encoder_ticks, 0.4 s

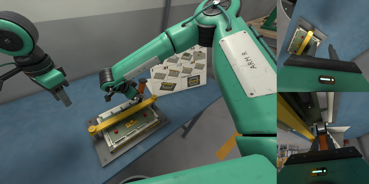R joints 114 7 -121 106 -89 98 -22, 534 -89 975, 26 -62 -74, 92 39 0, 28. L joints 121 51 -97 126 115 -92 -146, 422 198 1111, 0 0 -100, 65 76 0, 41. Torso joints 604. Base. Head -10 45. Camera 135 -12 1397, 69 -12 -71, -17 -98 0
3346,2124,673,3248,1038,3160,1796,28,3420,2626,942,3483,3356,998,384,41,604,0,0,2048,1934,2560

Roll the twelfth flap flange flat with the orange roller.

3342,2127,672,3249,1035,3154,1794,0,3420,2624,942,3482,3357,999,384,41,604,0,0,2048,1934,2560
